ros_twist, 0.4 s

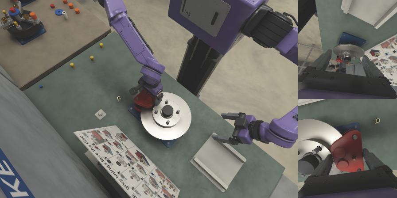R 435 34 129, 1 0 -100, 2 -100 0, 94. L 354 351 198, 16 -62 -77, 97 25 0, 94. Base. Camera 735 280 888, -34 -28 -90, -71 70 5

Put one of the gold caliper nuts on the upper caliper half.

right_twist: {linear: {x: -0.001, y: -0.002, z: 0.055}, angular: {x: 0.00, y: 0.00, z: 0.00}}
right_gripper: {position: 0.094}
left_twist: {linear: {x: 0.000, y: 0.000, z: 0.000}, angular: {x: 0.00, y: 0.00, z: 0.00}}
left_gripper: {position: 0.094}
cmd_vel: {linear: {x: 0.000, y: 0.000}, angular: {z: 0.000}}
